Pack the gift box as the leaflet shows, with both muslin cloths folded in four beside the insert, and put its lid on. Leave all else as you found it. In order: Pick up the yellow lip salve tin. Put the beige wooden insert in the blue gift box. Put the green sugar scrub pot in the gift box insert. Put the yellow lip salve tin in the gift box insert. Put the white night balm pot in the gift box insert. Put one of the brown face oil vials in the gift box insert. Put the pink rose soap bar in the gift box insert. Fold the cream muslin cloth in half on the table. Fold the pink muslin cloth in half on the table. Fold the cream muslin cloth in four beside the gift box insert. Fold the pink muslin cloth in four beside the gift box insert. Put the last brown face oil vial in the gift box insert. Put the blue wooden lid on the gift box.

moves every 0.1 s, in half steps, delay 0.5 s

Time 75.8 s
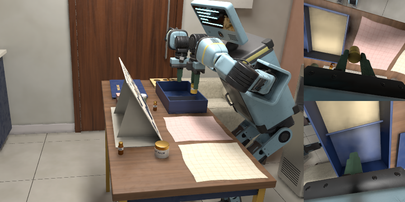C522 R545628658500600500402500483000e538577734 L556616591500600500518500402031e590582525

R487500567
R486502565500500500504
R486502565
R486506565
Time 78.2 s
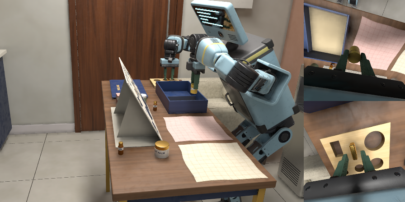C522 R534644713501600500402501480034e567597782 L556616591500600500518500402031e590582525

R502500499500500500466
hold
hold
hold
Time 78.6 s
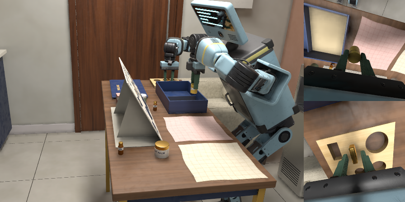C522 R534647713500600500402500480034e568596783 L556615591500600499518499402031e590581525

hold
hold
hold
hold
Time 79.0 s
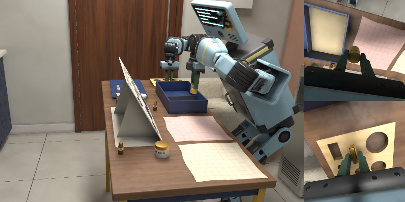C522 R534647713500600500402500480013e568596783 L556616591500600500518499402031e590581525

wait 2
R500498500
R499494498
R499490498
R500488500
R500488500
R498486501
R498488501
R500490500
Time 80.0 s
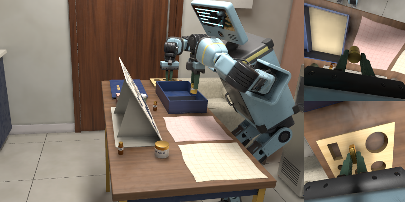C522 R534645713500600500402500480013e567596782 L556616591500600500518499402031e590581525

hold
hold
hold
R500492500
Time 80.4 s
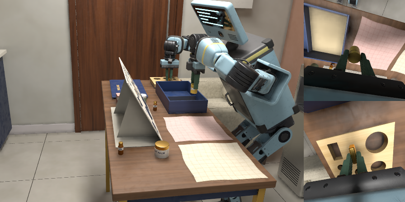C522 R534643713500600500402500480013e567595782 L556616591500600500518500402031e590581525

R500482500
R500474500
R500470500
R499468498
R499466498
